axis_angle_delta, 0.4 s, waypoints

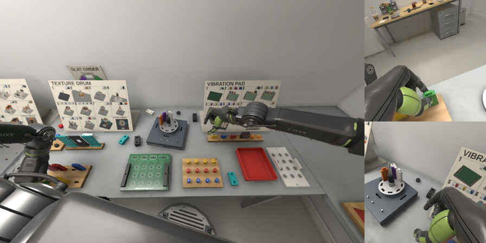R 480 -6 163, -18 38 -91, 91 42 0, 28, tips 15 17 124, 15 77 125, 6 43 74, -10 40 66, -21 39 59. L 99 645 72, -11 35 -93, 96 30 0, 0, tips 15 -39 124, 16 -58 125, 6 -45 63, -10 -42 56, -22 -42 51. Base. Camera 98 22 612, 64 16 -75, 25 -97 0

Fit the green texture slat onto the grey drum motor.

right position: 0.0 0.0 0.1; rotation: 0.08 -1.00 -0.02 0.1; thumb: 0.0 0.0 0.0; index: 0.0 0.0 -0.1; middle: 0.0 0.0 0.0; ring: 0.0 0.0 0.0; little: 0.0 0.0 0.0
left position: 0.0 0.1 1.1; rotation: 0.75 0.65 -0.12 0.1; thumb: 0.4 -2.9 -1.5; index: 0.6 2.8 -1.4; middle: 0.0 0.0 0.0; ring: 0.0 0.0 0.0; little: 0.0 0.0 0.0
base: 0.0 0.0 0.0
